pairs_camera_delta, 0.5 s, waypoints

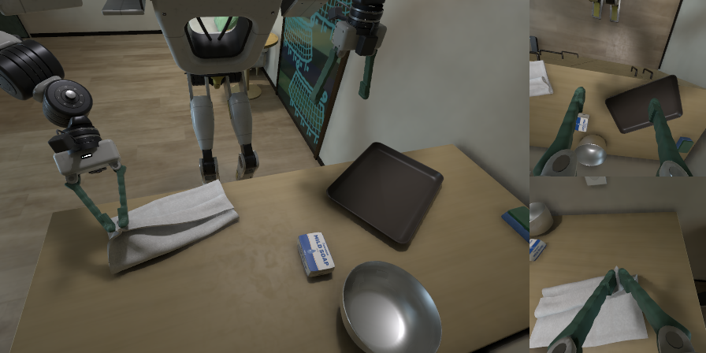R -294 94 506, 35 94 6, -85 34 -39, 4. L 190 -204 639, -7 68 73, 96 -17 24, 124. Camera 1429, 7 -68 -73

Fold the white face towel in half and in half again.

R: position x=-28 y=-5 z=+27 rotation rx=-0.7 ry=+0.3 rz=+0.2 grip=-4 | L: position x=+0 y=+0 z=+0
